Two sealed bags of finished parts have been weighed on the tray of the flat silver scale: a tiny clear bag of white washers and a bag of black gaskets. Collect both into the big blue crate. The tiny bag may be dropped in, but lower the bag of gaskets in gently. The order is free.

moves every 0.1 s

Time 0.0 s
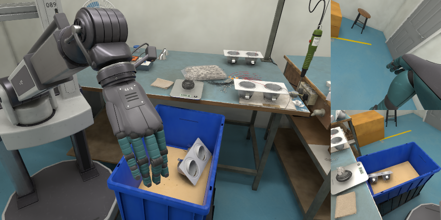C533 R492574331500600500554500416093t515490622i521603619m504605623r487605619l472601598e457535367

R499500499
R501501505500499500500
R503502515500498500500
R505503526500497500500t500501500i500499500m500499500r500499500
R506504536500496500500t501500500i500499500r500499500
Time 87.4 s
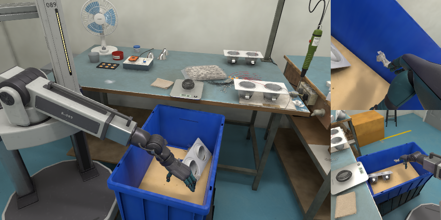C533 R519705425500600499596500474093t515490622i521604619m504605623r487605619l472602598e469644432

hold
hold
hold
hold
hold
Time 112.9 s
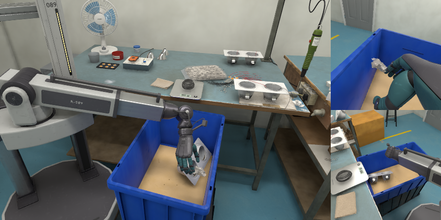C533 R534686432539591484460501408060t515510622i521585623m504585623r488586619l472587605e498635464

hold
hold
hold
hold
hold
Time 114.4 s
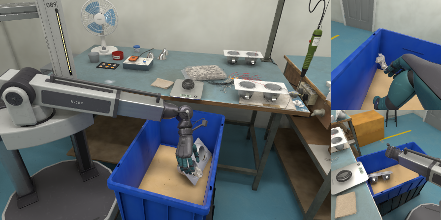C533 R534686432539591484460501408060t515510622i521585623m504585623r488586619l472587605e498635464

R501499494499500500500t500501500r500499500
R502499488t500504500i500496500m500496500r500496500l500496501
R502499485t500505500i500495500m500495500r500495500
R501499485t500506500i500494500m500494500r500494500l500495501
R501499485t500507500i500493500m500495500r500495500l500494501
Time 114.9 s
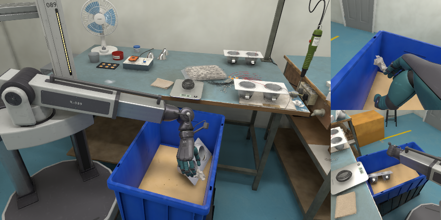C533 R535686426539591483460500408050t515515622i521580623m504580623r488581619l472583606e499635459

R502499485t500508500m500494500r500494500l500493501
R503498485t499507500i500493500m500492500r500492500l501493501
R503498485t499506500i500494500m500491500r500491500l501492501
R504499485t500505500i500492500m500490500r500490500l500491501
R504499485t500504500m500495500r500495500l500492500
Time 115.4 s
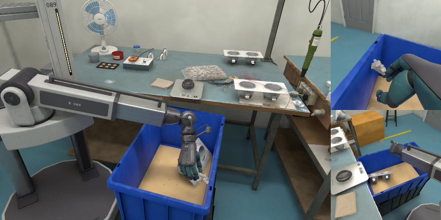C533 R536686418539591483460500408029t515525622i520570623m504568623r488568620l472571608e501635453

R505499486t500504500i501494500m500496500r500496500
R505498486t500505500l500498500
R506498485t500502499m500499500r500497500l500498500
R506499486t501509497i500496499m500497499r500494500l500495500
R506499488t500502500i500499500m500499500r500499500l500499500
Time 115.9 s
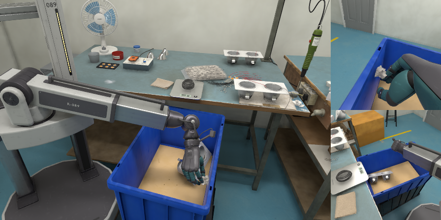C533 R539685411539591483460500408016t515531621i521561623m504563623r488562620l472564608e503635447

R505499489t500507498i500497499m500498499r500497500l500498500
R505500491t501510497i500495499m500497499r500497500l500497500
R504500494t500498501i500503501m500501501r500503500l500503500
R503500496500499500500i501506501m500502501r500504500
Ri501507501
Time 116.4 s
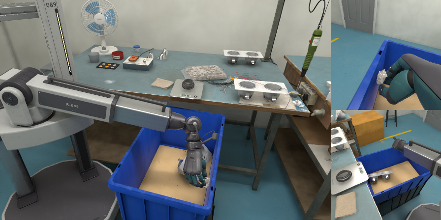C533 R541685407539590483460500408012t516535621i521562623m504563623r488563620l472565608e505634443

hold
hold
Ri500502500
hold
hold
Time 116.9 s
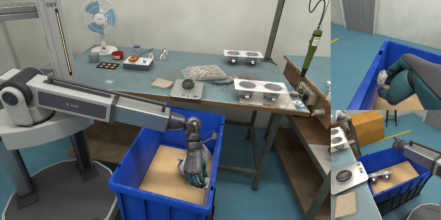C533 R541685407539590483460500408017t515532622i521565623m504563623r488564620l472566608e505634443

hold
Ri500501500
hold
Ri501500500
hold
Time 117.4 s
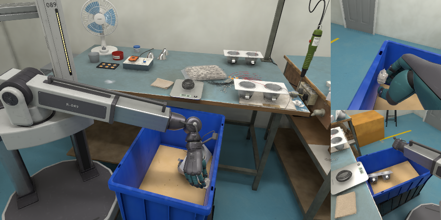C533 R541685407539590483460500408017t515532622i521564623m504563623r488564620l472566608e505634443

hold
hold
hold
hold
Ri499500500
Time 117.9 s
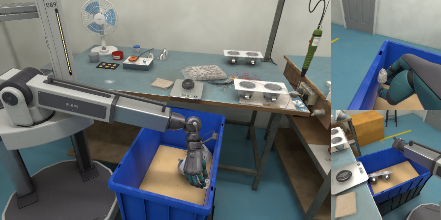C533 R541685407539590483460500408017t515532622i522564623m504563623r488564620l472566608e505634443

hold
hold
hold
Ri501500500
hold
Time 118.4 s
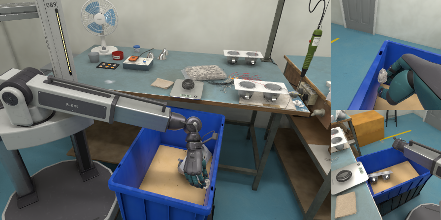C533 R541685407539590483460500408016t515532622i521563623m504563623r488564620l472566608e505634443

hold
R501501500
Ri500501500
hold
hold
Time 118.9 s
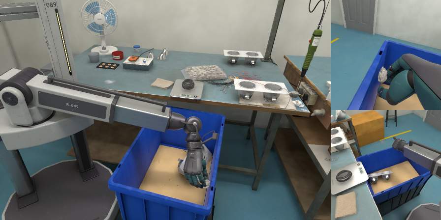C533 R541685407539590483460500408016t515532622i521563623m504563623r488564620l472566608e505634444

hold
hold
hold
Ri499504501
Rm501496498
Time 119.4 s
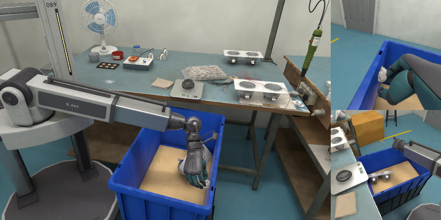C533 R541685407539590483460500408017t515532622i521561622m504566624r488564620l472566608e505634444

hold
Ri500504500m500494498
Rm501494498
hold
Rm501495499
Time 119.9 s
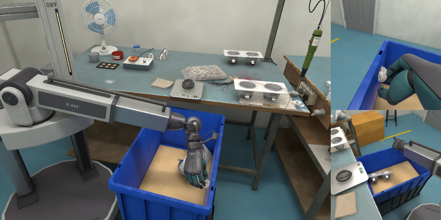C533 R541685407539590483460500408016t515532622i521560622m504565623r488564620l472566608e505634444

Ri500501501
Ri500499500
Ri500499500m500500499
Rm500502500
Ri500501500
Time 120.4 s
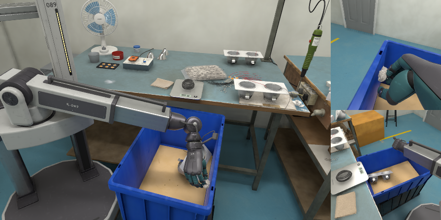C533 R541685407539590483460500408014t515532622i520560622m504562622r488564620l472566608e505634444

hold
Ri501500500
Ri500499500
Ri500499500
hold
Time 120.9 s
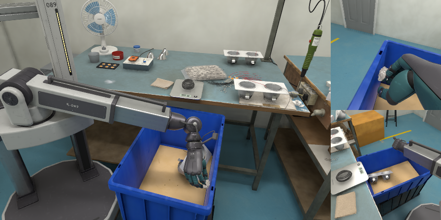C533 R541685407539590483460500408013t515532622i521558621m504563622r488564620l472566608e505634444

hold
hold
hold
Ri500501501
Ri500501500m500501501
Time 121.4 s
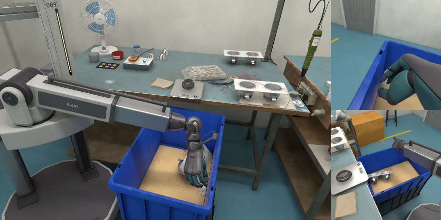C533 R541685407539591483460500408014t515532622i521559622m504563622r488564620l472566608e505635444

hold
Ri500501500
Ri500501500
Ri500501500
Ri500501500
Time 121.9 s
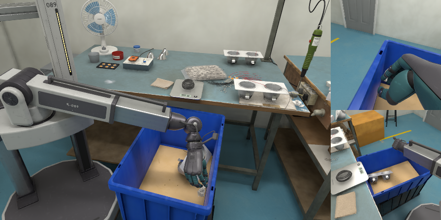C533 R541685407539591483460500408015t515532622i521561623m504563623r488564620l472566608e505635444

hold
Ri499501500m501501500
hold
hold
hold
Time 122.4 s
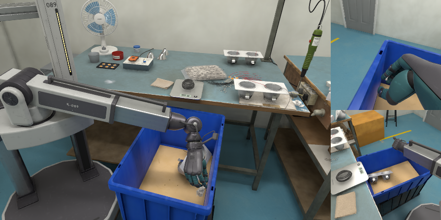C533 R541685407539591483460500408017t515532622i521564623m504563623r488564620l472566608e505635444

hold
Rm500502501
hold
hold
Ri499498499
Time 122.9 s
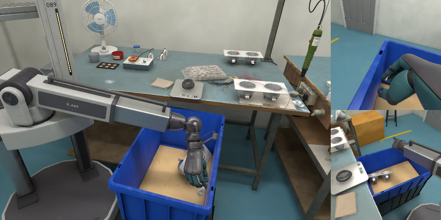C533 R541685407539591483460500408017t515532622i521564623m504563623r488564620l472566608e505635444

hold
Ri499496499
Ri499495499
Ri499493499
Ri499492499m501503501
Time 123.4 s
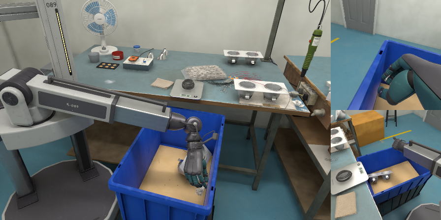C533 R541685407539591483460500408016t515532622i521564623m504562623r488564620l472566608e505635444

R498499496500496501500i498491498
R496499492501490502500m501505501
R494499489501487503500
R493500488501487504500m500508502
R494500488501487504500i498491498m500510503
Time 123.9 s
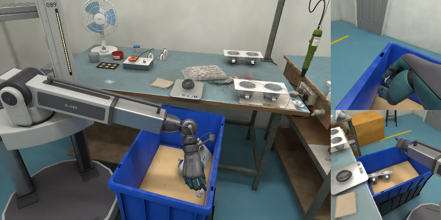C533 R539685404537592491477500403014t515532622i521563623m504559621r488564620l472566608e499633438

R494499489501487503500
R493498490501489502500i499489497m501512504
R493497491500492502500i499488497m501512504
R492497492i499486497m501514505
R491496495m501515505
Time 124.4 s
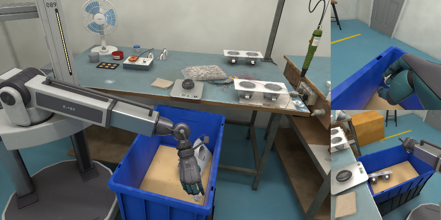C533 R535684399534594498494500400016t515532622i522567623m504559621r488564620l472566608e492632432

R492496497i498483496m501516505
R494497498i497483496m501517505
R496498498i497482495m501519505
Rm500520505
R500500499i497481495m500521505
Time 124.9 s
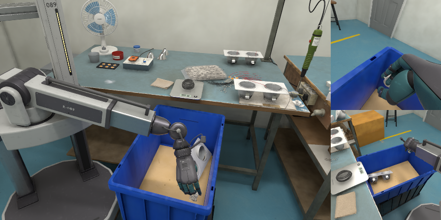C533 R532682399534594497494500400016t515532622i522567623m504558621r488564620l472566608e489630431

Rm500522506
Rm501523506
Ri497482496m501524506
Rm501524505
Rm501524504
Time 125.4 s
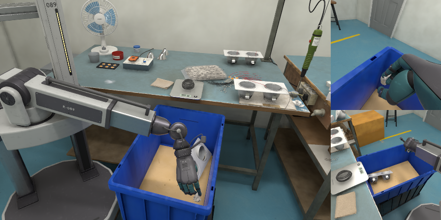C533 R532683399534594497493500400018t515532622i521570624m504561623r488564620l472566608e489631431

Ri498480495
Ri498480495m502525504
Ri497479495m502525504
Ri497478495
hold
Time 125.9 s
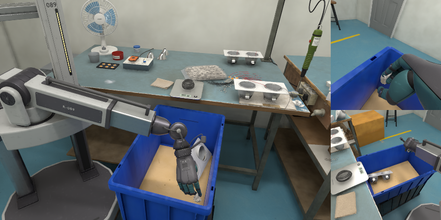C533 R532683399534594497493500400021t515532622i522573624m503563623r488564620l472566608e489631431

Rm503524503
hold
hold
Ri496474495
Rm504526505
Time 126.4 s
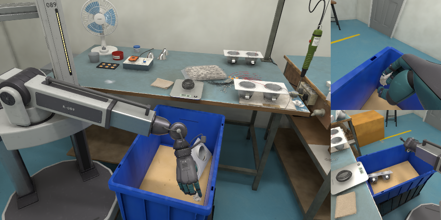C533 R532683399534594497493500400021t515532622i523575624m504561621r488564620l472566608e489631431

Rm504527505
Ri496474494
Rm504528505
Ri496473494
Rm504528504
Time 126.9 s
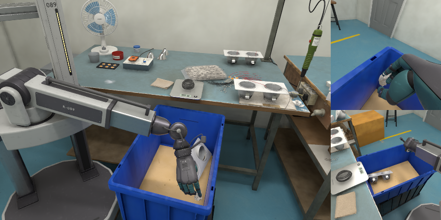C533 R532683399534594497493500400022t515532622i521573624m504564623r488564620l472566608e489631431

Ri498472494
hold
Rm504525503
Ri499477494m504525503
Rm504522502
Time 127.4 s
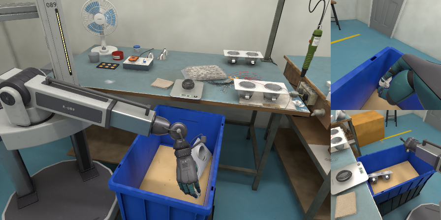C533 R532683399534594497493500400020t515532622i519552620m506583626r488564620l472566608e489631431

Ri500494498m499495499
Rt499503499i500498499m497494499r500509500l500509500
Rt500512496i501499500m497515497l500508500
Rt501524493i501494497m499510497r500503500l500502500
Rt501518496i501496499m499506498r500495500l500494500
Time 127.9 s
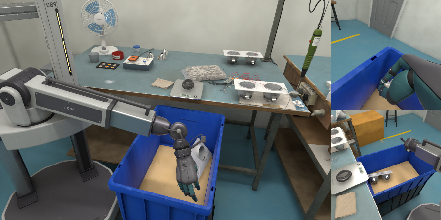C533 R532683399534594497493500400018t516537621i521547619m505594624r488571620l472573608e489631431

Rt502520493i499492496m500496499
Rt502520492i498489495m500497500
Rt502517493i499489495
Rt503518492i501487495
Rt503518491m500499500
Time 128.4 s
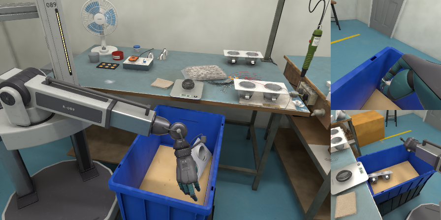C533 R532683399534594497493500400014t514542621i518552620m504590623r488566620l472567608e489631431

Ri502486494
hold
hold
hold
hold
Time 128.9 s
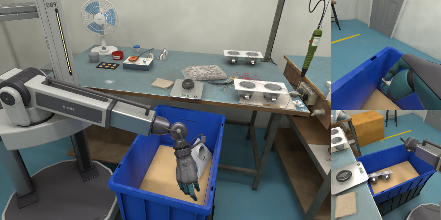C533 R532683399534594497493500400013t514542621i517552620m504589623r488566620l472567608e489631431

Rt504518492
hold
hold
hold
hold
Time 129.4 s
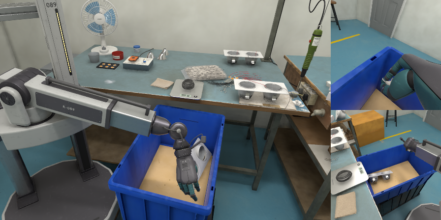C533 R532683399534594497493500400013t514542621i518552620m504589623r488566620l472567608e489631431

hold
hold
hold
hold
hold
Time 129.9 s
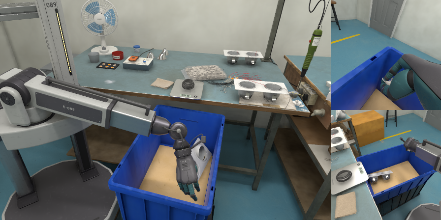C533 R532683399534594497493500400013t514542621i518552620m504589623r488566620l472567608e489631431

hold
hold
hold
hold
hold
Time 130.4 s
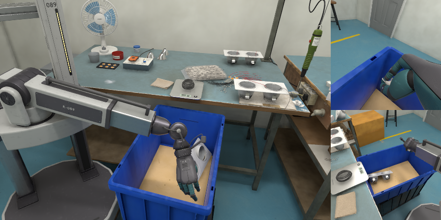C533 R532683399534594497493500400014t514542621i518552620m504589623r488566620l472567608e489631431

hold
hold
hold
Rt503513495i503492497
Rt519522491i503507502m500509500r499504501l500501500
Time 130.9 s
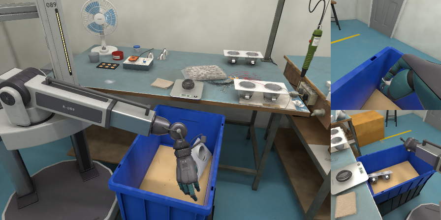C533 R532683399534594497493500400014t515542621i519553620m504589623r488566620l472567608e489631431

Rt535533483i504538502m500524498r498522501l497509499
Rt540541472i504565489m500542489r497549494l492529493
Rt526541465i505573469m500543481r496562479l489542483
Rt507534466i504550470m500529482r497547477l490540476
Rt496524475i502524478m500516487r499524483l496524481
